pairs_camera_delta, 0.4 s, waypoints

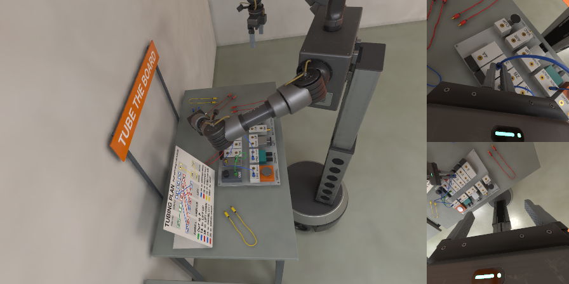R 212 -505 1241, 18 61 77, 41 -76 51, 110. L 74 -75 1448, 62 2 78, 65 54 -53, 11. Base. Camera 2083, -18 -61 -77

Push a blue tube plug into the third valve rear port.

R: position x=+0 y=+0 z=+0 rotation rx=-0.1 ry=+0.0 rz=+0.0 | L: position x=+0 y=+26 z=+52 rotation rx=-3.2 ry=-0.2 rz=+1.1 grip=-11 | base forward=+0 left=+0 turn_left=+0.0
